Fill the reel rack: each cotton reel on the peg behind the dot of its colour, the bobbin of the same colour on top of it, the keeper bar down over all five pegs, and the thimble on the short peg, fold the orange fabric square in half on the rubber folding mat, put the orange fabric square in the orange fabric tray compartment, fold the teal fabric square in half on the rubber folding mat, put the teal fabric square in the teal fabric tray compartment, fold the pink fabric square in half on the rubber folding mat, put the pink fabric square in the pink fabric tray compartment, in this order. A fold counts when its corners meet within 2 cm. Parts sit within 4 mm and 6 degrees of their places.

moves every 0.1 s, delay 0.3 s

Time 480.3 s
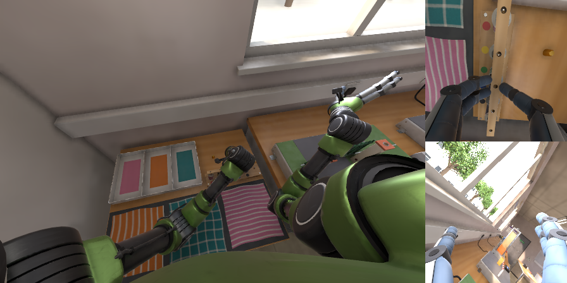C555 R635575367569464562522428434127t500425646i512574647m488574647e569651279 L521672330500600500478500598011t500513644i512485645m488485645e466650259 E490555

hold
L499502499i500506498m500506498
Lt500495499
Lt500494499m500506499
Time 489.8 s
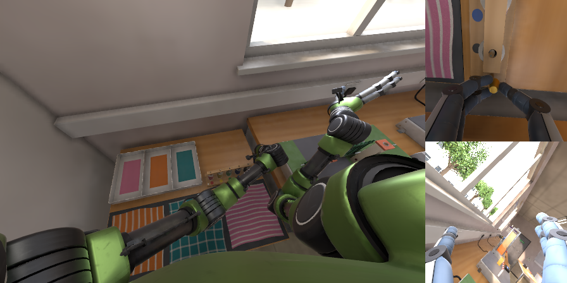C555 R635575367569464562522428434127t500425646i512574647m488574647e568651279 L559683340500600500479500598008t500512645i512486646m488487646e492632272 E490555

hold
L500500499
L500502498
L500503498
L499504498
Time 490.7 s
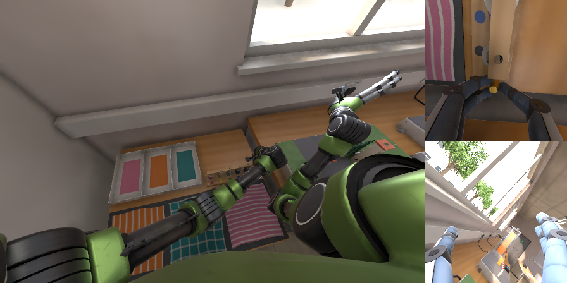C555 R635575367569464562522428434127t500425646i512574647m488574647e568651279 L558684339500600500479500598008t500512645i512486646m488487646e491633271 E490555

L499504499
L499503499
L499504499
L499504499t500494498i500507498m500506498
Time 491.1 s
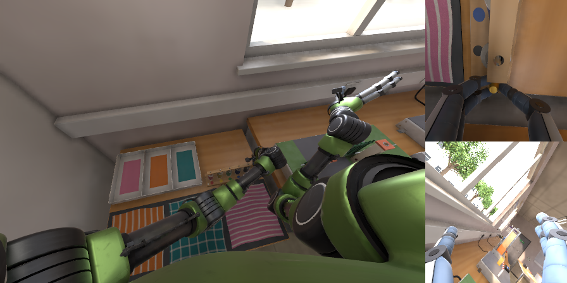C555 R635575367569464562522428434127t500425646i512574647m488574647e568651279 L559686339500600500479500598008t500512645i512486646m488487646e492633271 E490555

L499504499
L499504499
L499504499
L499503499
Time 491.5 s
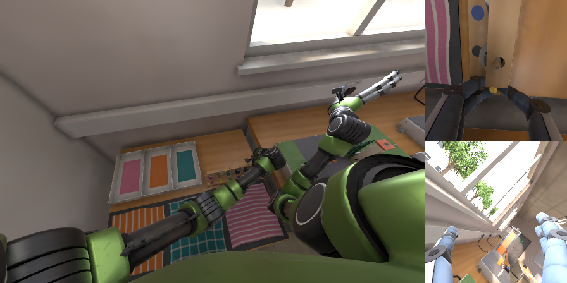C555 R635575367569464562522428434127t500425646i512574647m488574647e568651279 L558688339500600500479500598008t500512645i512487646m488488646e492633271 E490555

L499502499
hold
L499499499
hold
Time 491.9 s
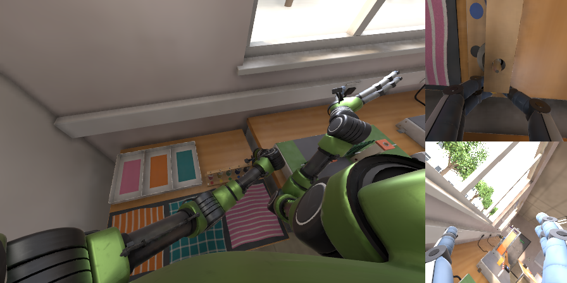C555 R635575366569464562522428434127t500425646i512574647m488574647e568651279 L558689339500600500479500598008t500513645i512487646m488488646e491633271 E490555

hold
hold
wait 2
Lt500495498i500505498m500504498
Lt500498499i500502499m500502499
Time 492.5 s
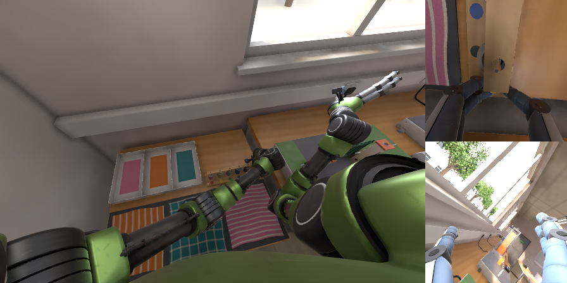C555 R635575367569464562522428434127t500425646i512574647m488574647e568651279 L558689339500600500479500598008t500513645i512487646m488488646e491633271 E490555

Lt500501500i500499500m500499500
Lt500502500i500498500m500498500
Lt500503500i500497500m500497500
Lt500504500i500496500m500496500
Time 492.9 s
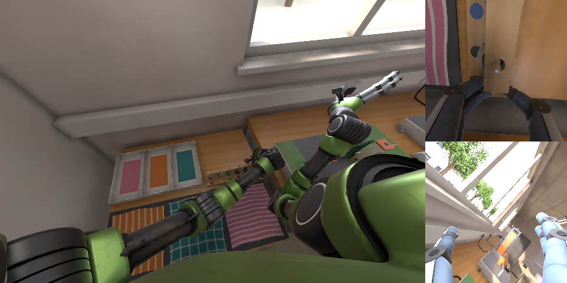C555 R635575367569464562522428434127t500425646i512574647m488574647e568651279 L558689339500600500479500598011t500514645i512486646m488487646e491633271 E490555

Lt500509500i500490500m500489500
Li500492500m500491500
Lt500506500i500495500
hold
L499498499
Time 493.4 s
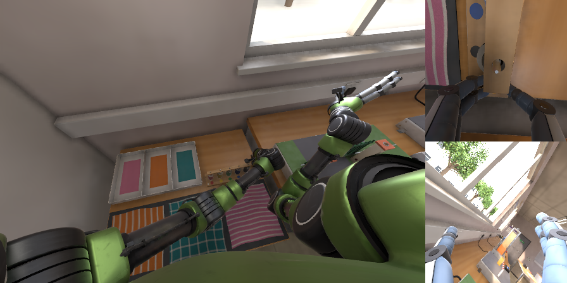C555 R635575367569464562522428434127t500425646i512574647m488574647e568651279 L558689339500600500479500598027t500522645i512478646m488478646e491633271 E490555

L499493499
L499485499
L500475499
L500467499
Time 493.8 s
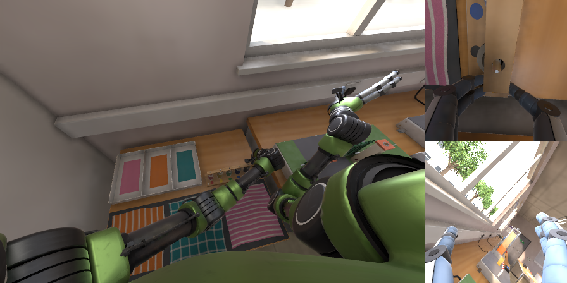C555 R635575367569464562522428434127t500425646i512574647m488574647e568651279 L558689339500600500479500598031t500525645i512476646m488476646e491633271 E490555

L500463499
L499461499
L499461499
L499462499
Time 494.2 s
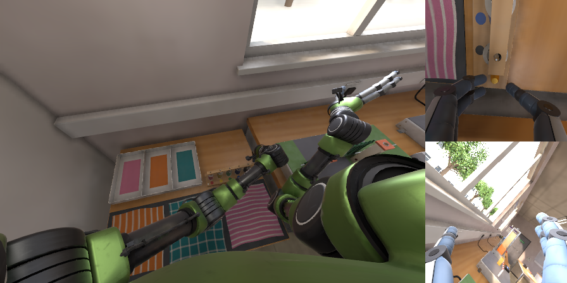C555 R635575366569464562522428434127t500425646i512574647m488574647e568651279 L559678339500600500479500598031t500525645i512476646m488476646e492633271 E490555

L499467499
L499473498
L499483498
hold
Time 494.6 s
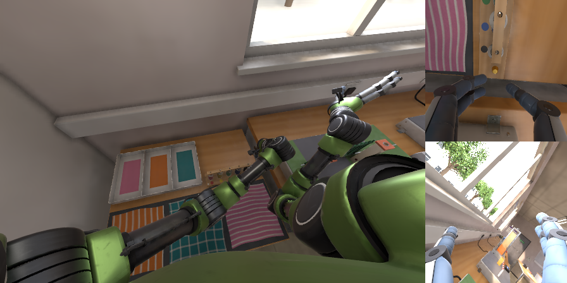C555 R635575367569464562522428434127t500425646i512574647m488574647e568651279 L559665339501600500479500598031t500525645i512476646m488476646e494631273 E490555

hold
hold
hold
R499495498e500496500 L499496499e501495501
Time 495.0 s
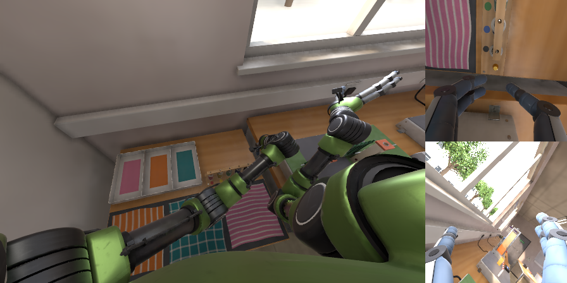C555 R635575367569464562522428434127t500425646i512574647m488574647e568651279 L558661339500600500479500598031t500525645i512476646m488476646e494630273 E490555

R499488498e500489500 L499488499e501488501
R499479498e501481501 L499479499e501480501
R499471499e503475504 L499472499e502475501
R499468499e503473505 L499469499e502473502
R499471499e502474503 L499471499e502473501
R499473498e501475501 L499473499e501474501
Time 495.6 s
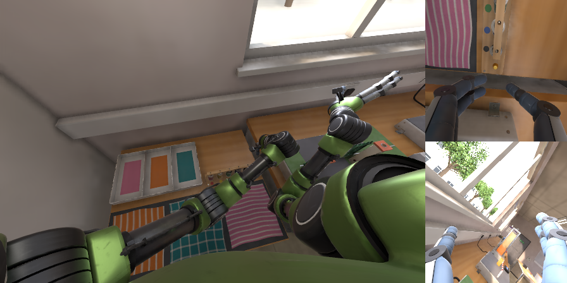C555 R640576363569464563522428434127t500425646i512574647m488574647e574651276 L563662335500600500478500598031t500525645i512476646m488476646e500630269 E490555

R499475498e500476499 L499476499e501474501
R499474498e500475500 L499475499e501474501
R498474498e500475500 L499475498e501474501
R498476498e499476499 L499476498e501474500
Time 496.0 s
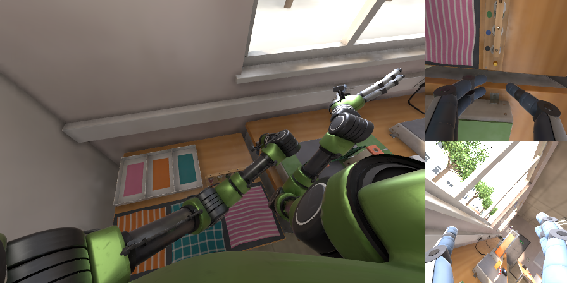C555 R638571365569464563522428434127t500425646i512574647m488574647e573648278 L561657337500600500478500598031t500525645i512476646m488476646e498626271 E490555

R499482499e496478495 L499482498e500476500
R499490499 L499490499
hold
hold
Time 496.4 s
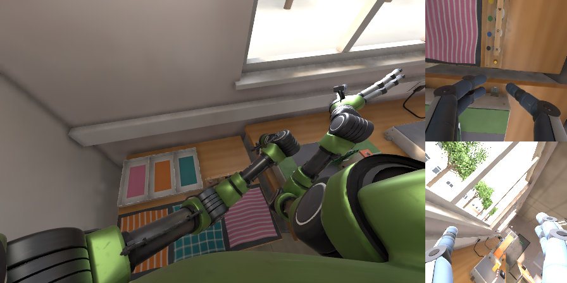C555 R637572366569464563522428434127t500425646i512574647m488574647e571649278 L560658338500600500478500598031t500525645i512476646m488476646e497627272 E490555

hold
hold
hold
B499501501
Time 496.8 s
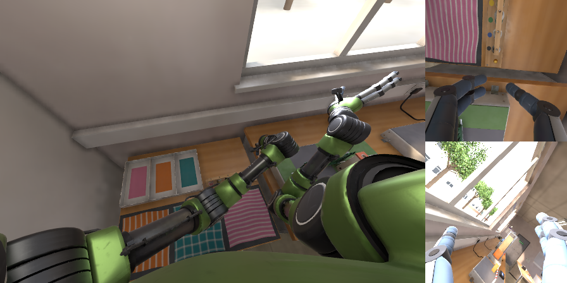C555 R637572365570464562521428434127t500425646i512574647m488574647e570648277 L560658337500600500479500598031t500525645i512476646m488476646e496627272 E490555

B495507510
B487516524
B478527540
B470536553
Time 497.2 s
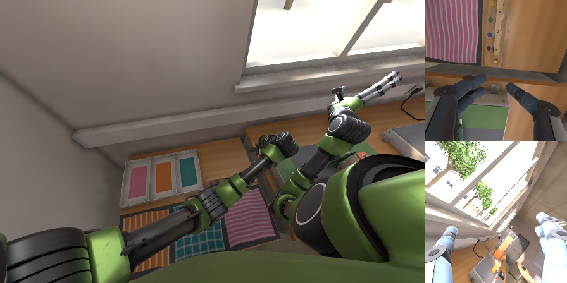C555 R637572365570464562522428434127t500425646i512574647m488574647e570648277 L560658337500600500479500598031t500525645i512476646m488476646e496626272 E490555

B464542563
B461545568
B460546570
B462544567
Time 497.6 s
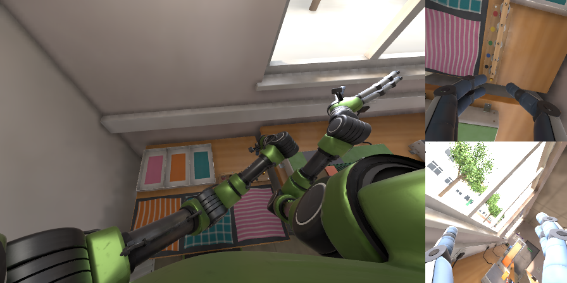C556 R626581367565464567526428436127t500425646i512574647m488574647e566657274 L552667334500600500472500596031t500525645i512476646m488476646e492636263 E490555

B466539561
B472533550
B479524537
B489514521
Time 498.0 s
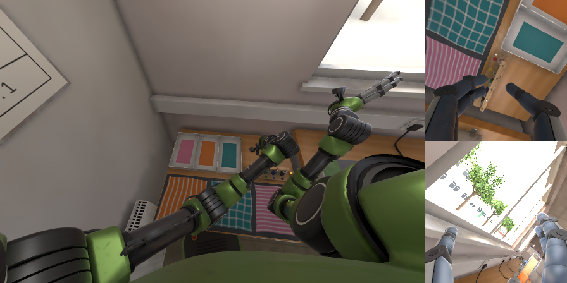C555 R628575371566464566525428435127t500425646i512574647m488574647e566652280 L553661339500600500474500596031t500525645i512476646m488476646e493630271 E490555

hold
hold
hold
hold
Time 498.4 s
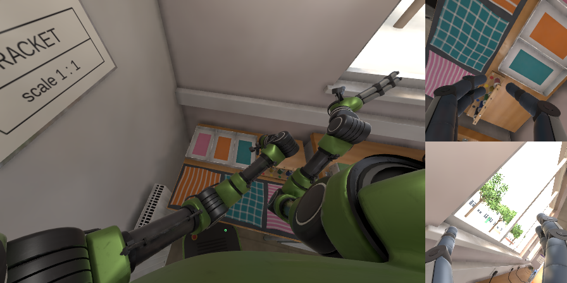C555 R639577366569464562521428434127t500425646i512574647m488574647e574654279 L563664338501600500479500598031t500525645i512476646m488476646e500633273 E490555

hold
hold
hold
hold
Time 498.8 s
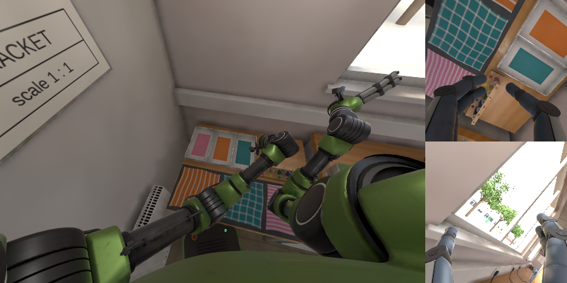C556 R636575364569464562522428434127t500425646i512574647m488574647e569651276 L559660336500600500479500598031t500525645i512476646m488476646e494629270 E490555

hold
hold
hold
hold
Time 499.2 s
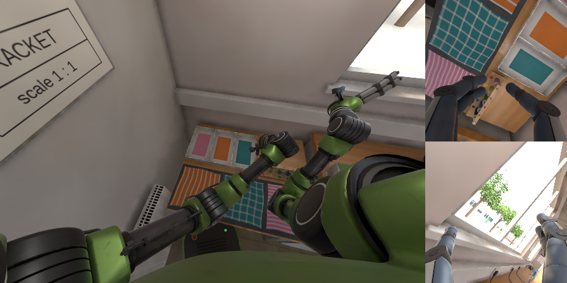C555 R636573367570464562521428434127t500425646i512574647m488574647e569649279 L559658340500600500480500598031t500525645i512476646m488476646e495627275 E490555

E504505
E514522
E526540
E529546
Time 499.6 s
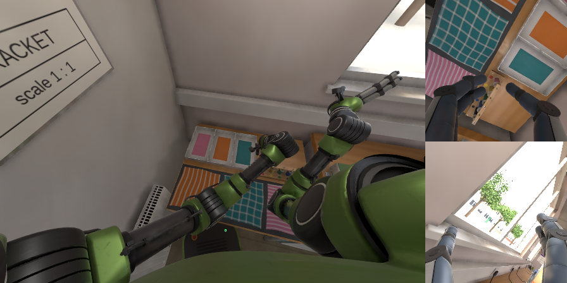C555 R636574365569464562522428434127t500425646i512574647m488574647e570651277 L559660337500600500479500598031t500525645i512476646m488476646e495629271 E490555

E521534
hold
hold
hold
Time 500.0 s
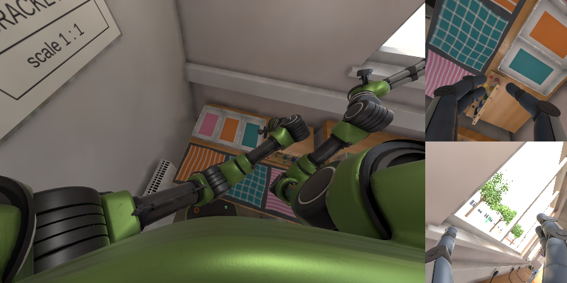C562 R649573355574464557516428433127t500425646i512574647m488574647e575649273 L570659333500600500487500599031t500525645i512476646m488476646e501628273 E496564

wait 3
R498502501500500501500 L498501500500499499500
R496505503500499502500t500501500i500499500m500499500 L497502500499497498500
R494508505500498504500 L495504501498495497500
R492510507500498505500 L495505502498494496500
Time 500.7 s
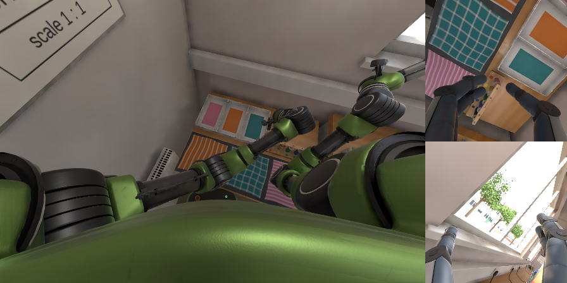C566 R651571350577464553513428432127t500425646i512574647m488574647e574647272 L571657332500600500491500600031t500525645i512476646m488476646e499626275 E497566

R490513509499497506500t500504501i500497501m500497501 L494507503498492495500
R489516510499497507500t500501500i500499500m500499500 L493508504497491494500
R487519511499497508500t500504501i500497501m500497501 L491509505497489493500
R485522513499496509500t500501499i500499499m500499499 L490510506496488492500
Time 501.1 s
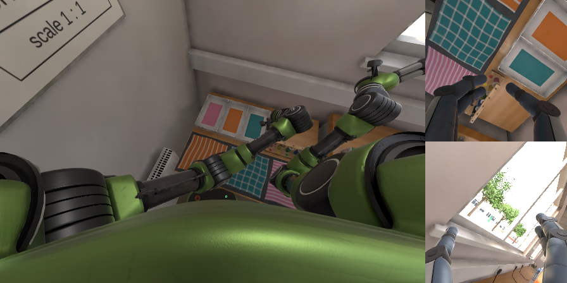C566 R649574353577468555518429432127t500426646i512572647m488572647e572647272 L570659333504600498485502599031t500525645i512476646m488476646e497627276 E497566

R483524515499496510500t500504501i500497501m500497501 L489511506496487492500
R481526517499496511500t500500499i500499499m500499499 L488512507496485491500
R478529518498496512500t500503501i500498501m500498501 L487512508495483490500
R476532519497495512500t500508502i500494502m500494502 L486513509495482489500
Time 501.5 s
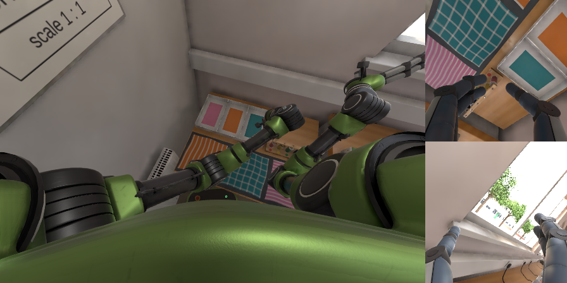C566 R645582358578477558528430434123t500430646i512570647m488570647e569648271 L568662335513599495472508596031t500525645i512476646m488476646e494629277 E497566

R474533518497495513500t500501500i500499500m500499500 L485512509495481489500
R473532517497495513500t500506501i500495501m500495501 L485512509495481490500t500501500i500499500
R472532515497496513500t500496499i500504499m500504499 L484511509495481490500
R472532514497496513500t500506501i500497501m500497501 L483511510495480490500
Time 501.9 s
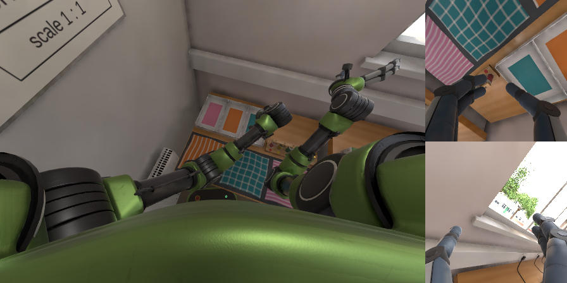C566 R640593367577488562540433437117t500434647i512567648m488567648e568650273 L566667341525597493457517589031t500525645i512476646m488476646e491633281 E497566

R471532514497496512500t500498498i500501498m500501498 L482511510495480490500
R471532514496496512500t500500498i500499498m500499498 L482510510495480491500
R470532513496496512500t500499498i500500498m500500498 L481509510495480491500
R470531511496496512500t500502500i500499500m500499500 L481508510495480491500m500499500
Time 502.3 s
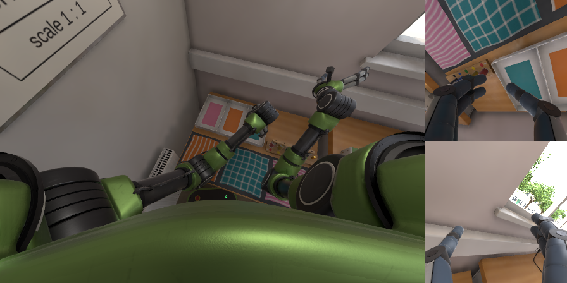C566 R629607374575504567555439442111t500437647i512565648m488565648e564651270 L560672345540592496438530572033t500526645i512476646m488476646e483637281 E497566

R469531510496497512500t500512502i500491502m500491502 L480508510495479491500
R468530509495497512500t500502500i500499500m500499500 L479508509494479492500
R468530509495497512500t500506501i500495501m500495501 L478508508494479492500
R467529509495497511500t500498499i500500499m500500499 L478508509495479492500
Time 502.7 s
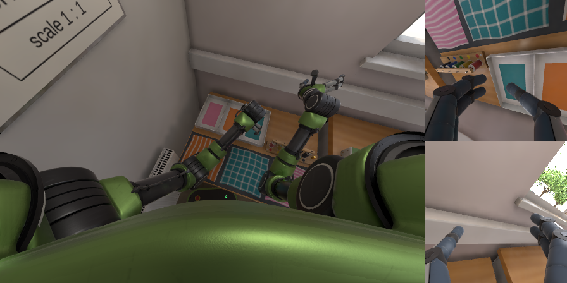C566 R620617378570516569565445447111t500437646i512564647m488564647e562651269 L555675349549587501428541556033t500526645i512476646m488476646e479639281 E497566

R467529508495497511500t500502500i500499500m500499500 L478508508495479493500
R467527507495498511500t500510500i500493500m500493500 L477507508495479493500t500501500i500499500
R466528505495498511500t500499499i500501499m500501499 L475508508495479493500
R466528504494498510500t500506500i500495500m500495500 L474508508495479493500
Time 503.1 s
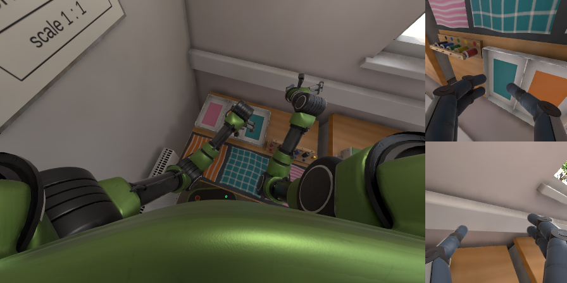C566 R608630383564532570575453453100t500442646i512559647m488559647e559652268 L547679353558581510420553529033t500526645i512476646m488475646e472643279 E497566

R465527502494498510500t500496499i500499499m500499499 L474507507495479493500
R465527502494498510500t500503500i500498500m500498500 L474507506495479493500
R465526501494498510500t500498499i500499499m500499499 L473508505494479494500
R465525501494498509500t500500499i500498500m500498500 L472508505494479494500m500499500
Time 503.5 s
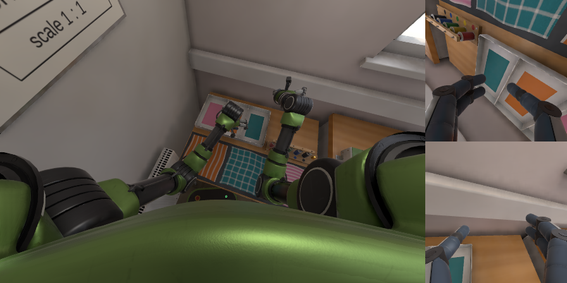C566 R596641385558544569581460458092t500447646i512556647m488556647e557652267 L538681357560577520421561504034t500527645i512475646m488475646e466645277 E497566

R465524500494498509500t500503500i500497500m500497500 L471508504494478495500
R465524499494499509500t500502500i500497500m500497500 L472507503494478495500
R465523498493499509500t500504500i500497500m500497500 L471507502494478495500
R465522497493499508500t500501500i500497500m500497500 L471508501494479495500
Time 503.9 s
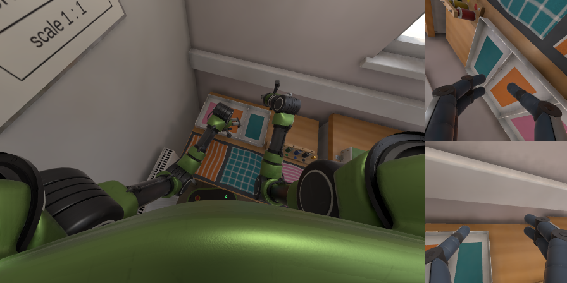C566 R583651386550556566586467462090t500447645i512554647m488554647e556652266 L529684359559574531428566480035t500527645i512475646m488475646e461647274 E497566

R465522497493499508500t500504500i500497500m500497500 L470508500494479495500
R465522496493499508500t500501500 L470508499494478495500i500499500
R465521496493499508500t500504500i500497500m500497500 L469508497494478495500
R465521495493499508500t500501500i500499500m500499500 L469508496493478496500
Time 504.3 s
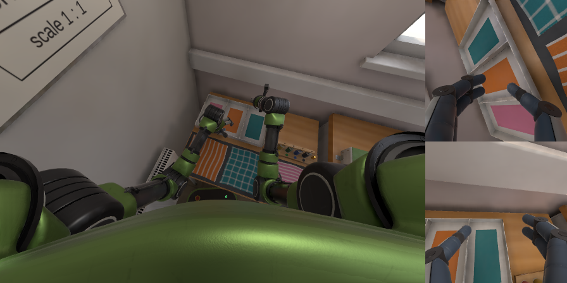C566 R571660385543566561590473466084t500450645i512550647m488550647e555652266 L519687361554573541441568457035t500527645i512475646m488474646e456649271 E497566

R465520494493499507500t500504500i500497500m500497500 L469508495493479496500
R465520493493500507500t500501500i500497500m500497500 L470508495493479496500
R466519493493500507500t500504500i500497500m500497500 L470508493493479496500
R466519492493500507500t500501500i500497500m500497500 L470508491492479496500t500501500m500499500
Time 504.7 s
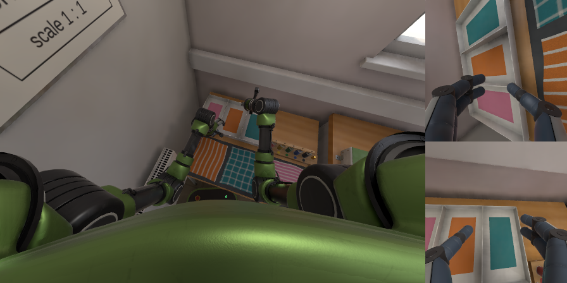C566 R558668384536575556593479468078t500453645i512548647m488548647e554652266 L508690360546574548459566437035t500527645i512474646m488474646e452651266 E497566

R466518492493500507500t500504500i500497500m500497500 L470508489492478497500
R465517491493500507500t500501500i500497500m500497500 L471508489492479497500
R465517490493500506500t500504500i500497500m500497500 L472508487492479497500
R466517489493500506500t500501500 L472507486492479497500
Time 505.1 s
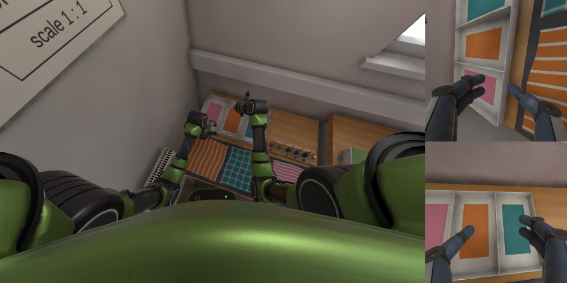C566 R548675382530581550594484470073t500456645i512545647m488545647e553652267 L498693359538577552478562425036t500527645i512474646m488474646e450652263 E497566

R466517488493500506500t500505500i500497500m500497500 L472507484492479497500
R466517488493501506500t500501500 L473507484492479497500
R466516488493501505500t500504500i500497500m500497500 L474507482491479497500
R467515488493501505500t500501500i500497500m500497500 L475507481491479498500i500499500
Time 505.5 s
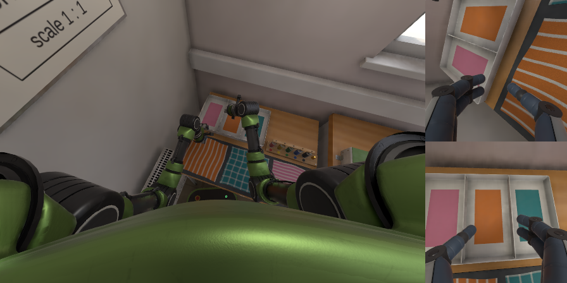C566 R535681379524588542595488471067t500458645i512542647m488542647e551652268 L488696354527581553502554416037t500527645i512474646m488473646e447653258 E497566

R467514488493501505500t500504500i500497500m500497500 L476507479490480498500
R466514487493501505500t500501500 L477506479490480498500
R466514486494501505500t500504500i500497500m500497500 L478506477490480498500
R466514486494501505500t500501500 L479506476490480497500
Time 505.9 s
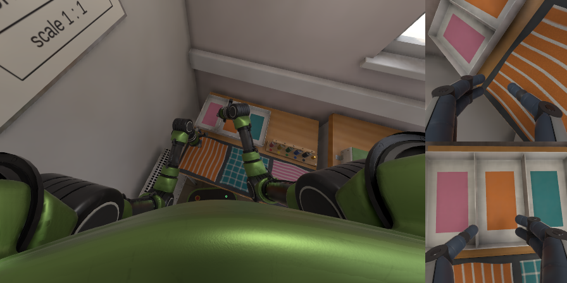C566 R523687375519592534595492470061t500461645i512539647m488539647e550652269 L478699348516585549526545414037t500527645i512474646m488473646e445653252 E497566

R467513486493501505500t500504500i500497500m500497500 L480505475490480498500
R466512486493501505500t500501500i500497500m500497500 L482504474490480498500t500501500m500499500
R466510485493501504500t500504500i500497500m500497500 L483503473490481498500
R466510485493501504500t500501500i500497500m500497500 L484503472489481498500
